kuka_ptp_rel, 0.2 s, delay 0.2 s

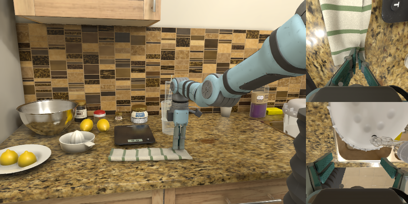R joints 68 21 46 9 -115 -16, 521 -388 211, 0 0 -100, 0 -100 0, 120. L joints 52 11 37 7 -90 76, 520 310 29, 0 0 -100, 100 -8 0, 5. Torso joints 488. Camera -280 552 401, 96 -17 -24, -17 -99 2

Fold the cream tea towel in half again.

R: PTP_REL {A1 -0.03, A2 -0.08, A3 0.13, A4 -0.05, A5 -0.09, A6 0.07}
L: PTP_REL {A1 -2.66, A2 3.50, A3 10.03, A4 2.94, A5 -4.49, A6 1.47}
L: GRIP(26.4)
